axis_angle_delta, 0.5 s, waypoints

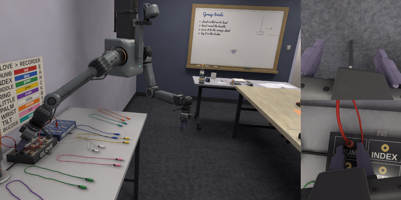R -92 -867 860, -49 -31 -82, -54 84 1, 22. L 489 48 746, 0 0 -100, 0 -100 0, 94. Base. Camera 880 -1548 1436, -38 88 -29, 91 41 5

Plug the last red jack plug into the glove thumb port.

right position: 0.9 0.4 3.5; rotation: 0.63 -0.76 -0.16 0.3; gripper: 2.3
left position: 0.0 0.1 0.0
